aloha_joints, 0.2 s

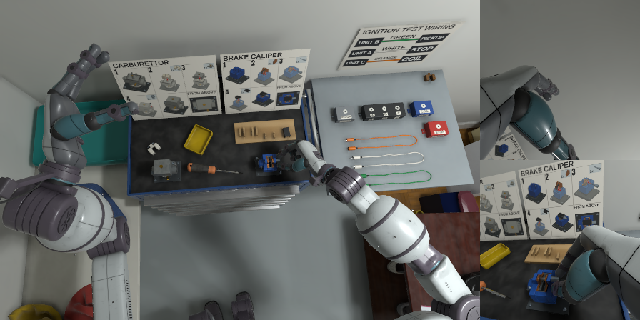R joints -34 88 64 121 85 -38 61, 657 -389 76, 17 63 -76, 96 -28 -1, 1, tips 21 42 153, 24 72 155, 9 56 79. L joints 103 1 -10 108 30 -83 111, 757 -32 610, 34 -93 17, -94 -32 14, 119, tips 21 14 152, 30 -130 154, 6 -130 154. Torso joints 397. Base. Camera 443 -180 1077, 24 -7 -97, -26 -96 0
[1.806, 0.011, -0.182, 1.890, 0.520, -1.450, 1.946, 1.00, 0.021, 0.014, 0.152, 0.030, -0.130, 0.154, 0.006, -0.130, 0.154, -0.591, 1.530, 1.119, 2.106, 1.481, -0.672, 1.067, 0.01, 0.021, 0.042, 0.153, 0.024, 0.072, 0.155, 0.009, 0.056, 0.079, 0.397, 0.000, 0.000, 0.000]

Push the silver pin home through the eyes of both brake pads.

[1.806, 0.011, -0.182, 1.890, 0.520, -1.450, 1.946, 1.00, 0.021, 0.013, 0.152, 0.030, -0.130, 0.154, 0.006, -0.130, 0.154, -0.592, 1.531, 1.118, 2.106, 1.480, -0.671, 1.068, 0.02, 0.021, 0.042, 0.153, 0.024, 0.073, 0.154, 0.009, 0.056, 0.080, 0.397, 0.000, 0.000, 0.000]
